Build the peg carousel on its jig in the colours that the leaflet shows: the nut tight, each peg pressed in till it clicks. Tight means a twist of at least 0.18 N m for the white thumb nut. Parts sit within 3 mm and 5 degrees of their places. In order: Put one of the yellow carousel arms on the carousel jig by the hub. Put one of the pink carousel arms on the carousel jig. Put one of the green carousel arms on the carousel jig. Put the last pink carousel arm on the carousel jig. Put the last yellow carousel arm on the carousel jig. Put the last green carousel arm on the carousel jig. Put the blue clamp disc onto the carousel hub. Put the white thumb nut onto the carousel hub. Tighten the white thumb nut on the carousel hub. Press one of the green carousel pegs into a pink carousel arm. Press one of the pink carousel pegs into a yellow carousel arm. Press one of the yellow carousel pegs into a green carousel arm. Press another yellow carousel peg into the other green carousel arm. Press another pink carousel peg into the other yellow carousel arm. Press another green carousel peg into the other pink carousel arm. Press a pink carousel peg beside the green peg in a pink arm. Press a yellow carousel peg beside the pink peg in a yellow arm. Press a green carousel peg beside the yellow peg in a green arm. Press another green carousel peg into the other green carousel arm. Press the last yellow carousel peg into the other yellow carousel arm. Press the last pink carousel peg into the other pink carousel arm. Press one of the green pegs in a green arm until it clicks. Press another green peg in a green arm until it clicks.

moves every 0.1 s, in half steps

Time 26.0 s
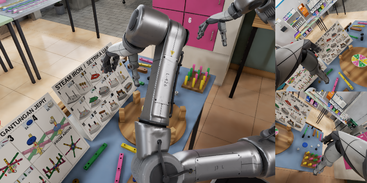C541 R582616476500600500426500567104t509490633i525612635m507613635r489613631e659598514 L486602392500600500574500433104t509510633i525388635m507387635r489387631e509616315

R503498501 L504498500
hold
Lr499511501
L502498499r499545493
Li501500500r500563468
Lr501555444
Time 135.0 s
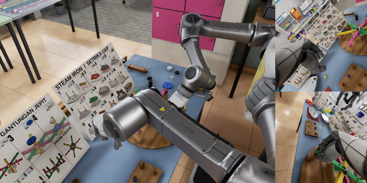C541 R531672397496600497417495445010t516535634i526561635m507561635r489547560e562610501 L477638353500600500561500421032t515473634i525425635m507425635r489456571e565591285

R503502501t495533486
R503502501t495533486i497485494
R503502501t494533486
Rt494533486
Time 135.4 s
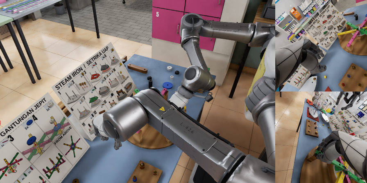C541 R531673397496600497417495445010t516535634i526562635m507561635r489547560e562611501 L477638353500600500561500421032t515473634i525425635m507425635r489456571e565591285

Rt494533486
Rt494533486
Rt494533486
Rt494533486
Rt494533486i497484493
Rt494533486
R503496501497500499500t494533486
R503494501495500497500t494533486i496485494
R503492501495502497500t494533486
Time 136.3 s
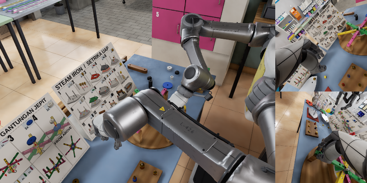C541 R531673397497600495416495445010t516535634i528561635m507561635r489547560e563611501 L477638353500600500561500421032t515473634i525425635m507425635r489456571e565591285

R501492502494502495500t494533486
R500492500492500496500t494533486
R500490500493500498500t494533486
R503492501495500497500t494533486
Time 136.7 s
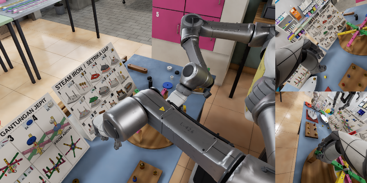C541 R530671397500600491416495446010t516535634i528561635m507561635r489547560e563612503 L477638353500600500561500421032t515473634i525425635m507425635r489456571e565591285

R503494501495500497500t494533486
R503494501t494533486
Rt494533486
Rt494533486
Rt494533486
Rt494533486
Rt494533486
Rt494533486
Rt494533486i495484493
R502500499t494533486
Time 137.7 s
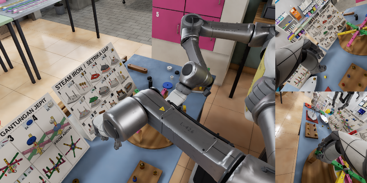C541 R530670397501599489416495447010t516535634i527561635m507561635r489547560e563613504 L477638353500600500561500421032t515473634i525425635m507425635r489456571e565591285

R502502499503500501500t494533486
R502504499t494533486
R504504499505502503500t494532486
R504506499505502503500t494532486
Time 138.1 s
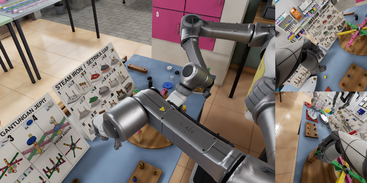C541 R530672396500600491415495447010t516535634i526561635m507561635r489547560e563613503 L477638353500600500561500421032t515473634i525425635m507425635r489456571e565591285

R502506499505502503500t494532486
R502506499505502503500t494533486
R501504497505500503500t494533486
R501504497504500501500t494533486
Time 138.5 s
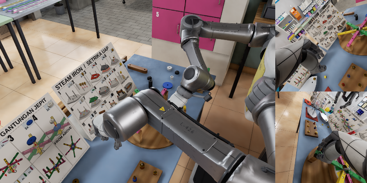C541 R530673396498600495415496448010t516535634i526561635m507561635r489547560e562612501 L477638353500600500561500421032t515473634i525425635m507425635r489456571e565591285

R502502499503502501500t494532486
R503500501t494533486
Rt494533486
Rt493532486
Rt493532486
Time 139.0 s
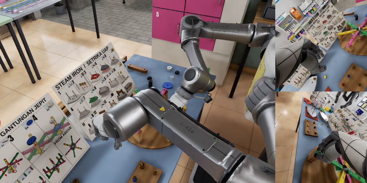C541 R530674396498600496414496448010t516535634i526561635m507561635r489547560e562612500 L477638353500600500561500421032t515473634i525425635m507425635r489456571e565591285

Rt493532486
Rt496525491i497487495m499489494
Rt498509498i499496499m500496499
Rt500499500i500501500m500501500
hold
Ri500501500m500501500
Rt500499500i500501500m500501500
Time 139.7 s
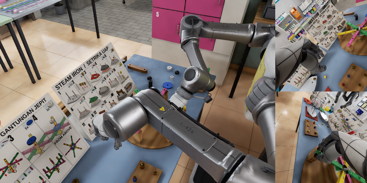C541 R530674396498600496414496448014t516533634i526563636m507563635r489547560e562612500 L477638353500600500561500421032t515473634i525425635m507425635r489456571e565591285

Rt500497500i500503500m500503500
Rt499494499i500508499m500508499r500499503
Rt498490500i499511500m500511500r500497506
Rt499494500i499508500m500508500r500497507
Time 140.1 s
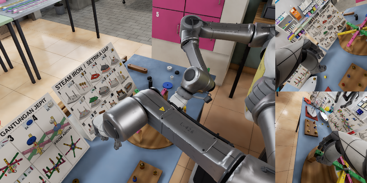C541 R530674396498600496414496448030t515526634i526572635m507572635r489545564e562613500 L477638353500600500561500421032t515473634i525425635m507425635r489456571e565591285

Rt500499500r500498507
Rt500502500r500499505
hold
Rt500501500r500500502
Rt500501500
hold
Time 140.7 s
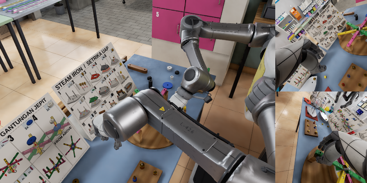C541 R530674396498600496414496448030t515527634i525574635m507574635r489543571e562613500 L477638353500600500561500421032t515473634i525425635m507425635r489456571e565591285

hold
R503494501t499496500i500504500m500504500
R503486501t499492500i500508500m500508500
R504474501t498489500i500510500m500510500
R505462503t498489500i500511500m500511500
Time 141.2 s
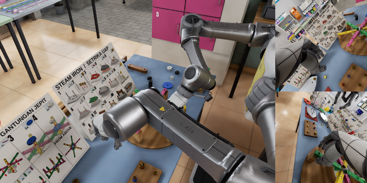C541 R530671396498600496414496448044t514521634i525581635m507581635r489543571e562610500 L477638353500600500561500421032t515473634i525425635m507425635r489456571e565591285

R506450511t498489500i500511500m500511500
R505444523t498490500i500510500m500510500e510452520
R506454546
R508466567
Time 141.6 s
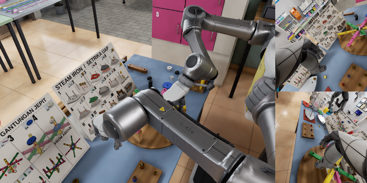C541 R531660402497600496414496448069t512508634i525594635m507594635r489543571e565602506 L477638353500600500561500421032t515473634i525425635m507425635r489456571e565590285

R509482581502498499500
R509492587
R511498587
R511500587e546494572
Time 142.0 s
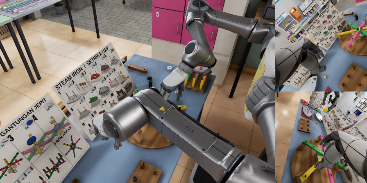C541 R532658420497600497415496448071t511507634i525594635m507594635r489543571e573601523 L477638353500600500561500421032t515473634i525425635m507425635r489456571e565590285

R510500585
R510500585
R510498585502498499500
R508496586
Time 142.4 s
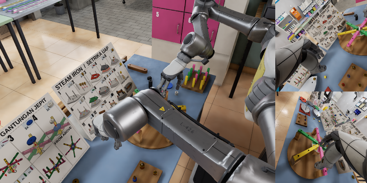C541 R534658439497600497415496447071t511507634i525594635m507594635r489543571e585600539 L477638353500600500561500421032t515473634i525425635m507425635r489456571e565591285

R509498587
R509498587501500497500e564482551
R510498585
R510498585502498499500
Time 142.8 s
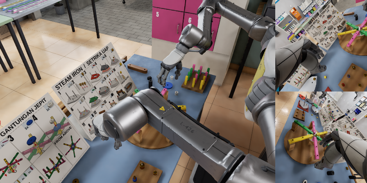C541 R536658458498600498416497447071t511507634i525594635m507594635r489543571e600597551 L477638353500600500561500421032t515473634i525425635m507425635r489456571e565591285

R509500589
R509500594502500499500
R509498594502500499500
R509500589e564480524
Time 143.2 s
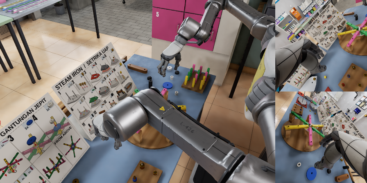C541 R537658478498600498416497446071t511507634i525594635m507594635r489543571e616595560 L477638353500600500561500421032t515473634i525425635m507425635r489456571e565591285

R511520580
R509542568502500499500
R503562543
R502574518
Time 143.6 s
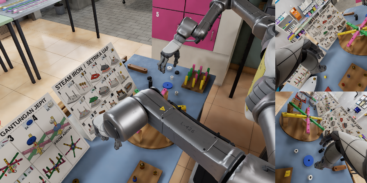C541 R538667493498600499416498445071t511507634i525594635m507595635r489543571e625598564 L477638353500600500561500421032t515473634i525425635m507425635r489456571e565590285

R502574506
R503564503
R504552501
R504540501
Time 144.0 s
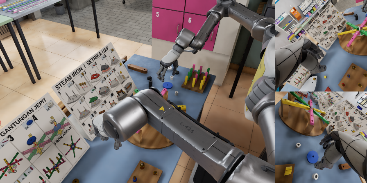C541 R538681493499600499416498445071t511507634i525594635m507595635r489543571e624609565 L477638353500600500561500421032t515473634i525425635m507425635r489456571e565591285

R504528501
R503516501
hold
hold
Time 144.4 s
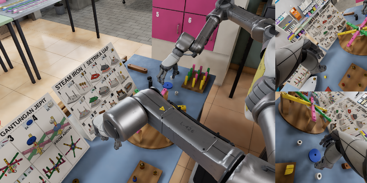C541 R538686494498600499416498446071t511507634i525594635m507595635r489543571e624613565 L477638353500600500561500421032t515473634i525425635m507425635r489456571e565591285

hold
R504500499t500501500
R504502499t500508500i500496500m500496500r500500499
R504506499t500502500i500499500m500499500r500500501
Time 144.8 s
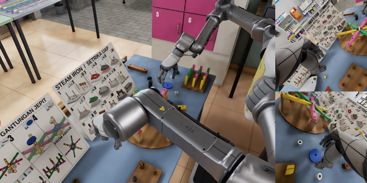C541 R539686493498600499416498446065t512511634i525592635m507593635r489543571e624614565 L477638353500600500561500421032t515473634i525425635m507425635r489456571e565591285

R504510499t500505500i500497500m500497500r500500499
R506514498t500498500i501500500m500499500r500500501
R506518498i501500500m500499500
R504520501i500501500m500501500
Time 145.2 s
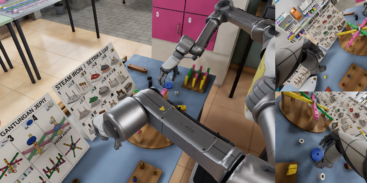C541 R539690493498600499416498446065t512511634i526592635m507592635r489543572e624617565 L477638353500600500561500421032t515473634i525425635m507425635r489456571e565591285

R503520501m500501500e494510500
R503518501 Le496500501
R503514501
R503508501
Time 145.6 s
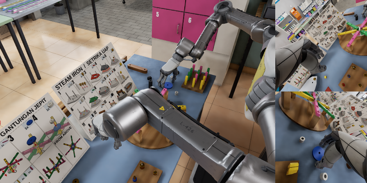C541 R539694493498600499416498446066t512510634i526592635m507592635r489543572e623618565 L477638353500600500561500421032t515473634i525425635m507425635r489456571e565591285

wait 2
Rt500501500i500498500m500498500
Rt501504500i500495500m500495500
hold
Ri500495500m500495500
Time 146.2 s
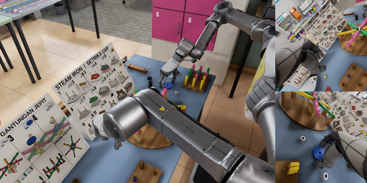C541 R539694493499600500416499446061t512511634i526588635m507588635r489543572e623619565 L477638353500600500561500421032t515473634i525425635m507425635r489456571e565591285

Rt501504500i500495500m500495500
Rt501505500i500495500m500495500
Ri500495500m500495500
Rt501505500i500495500m500495500
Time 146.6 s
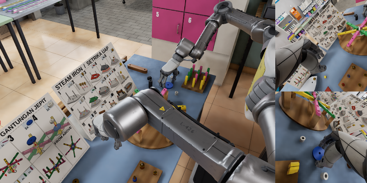C541 R539694493499600500416499446053t512513634i526583635m507583635r489543572e623619565 L477638353500600500561500421032t515473634i525425635m507425635r489456571e565591285

Rt500501500i500495500m500495500
Rt500504500i500499500m500499500r500500499
Rt501511499i499497499m500497499r500500497
Rt501519498i499494499m500494498
Rt501519498i499493499m500493498r500500497
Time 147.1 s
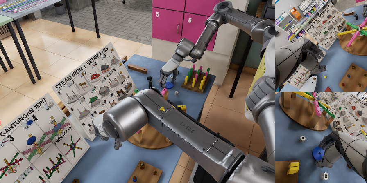C541 R539694493498600500416498446050t513515634i525581635m507581635r489543569e623619565 L477638353500600500561500421032t515473634i525425635m507425635r489456571e565591285

Rt501520497i499491498m500490497r500500497
Rt501519497i499490498r500500497
Rt501519497r500500497
Rt501519497i499491499r500500497
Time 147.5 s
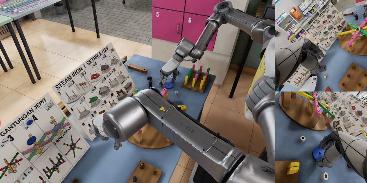C541 R539694493498600500416498446048t513516634i526580635m507581635r489544566e623619565 L477638353500600500561500421032t515473634i525425635m507425635r489456571e565591285

Rt501518498r500501497
Rt501515498i499493499m500492498r500501497
R502498499t501514498m500493498r500501497
R503494501t500513499i499494499m500493499r500501498
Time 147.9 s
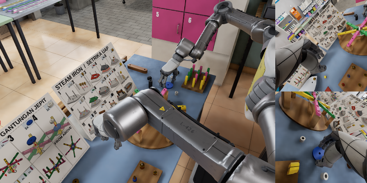C541 R539694493498600499416498446049t513515634i526580635m507581635r489545562e623619565 L477638353500600500561500421032t515473634i525425635m507425635r489456571e565591285

R503490501t500512499m500494499
R502486499t500511499r500502499
R502486499t500506499i500497500m500497499r500501500
R501486502t500508499i500495500m500495499
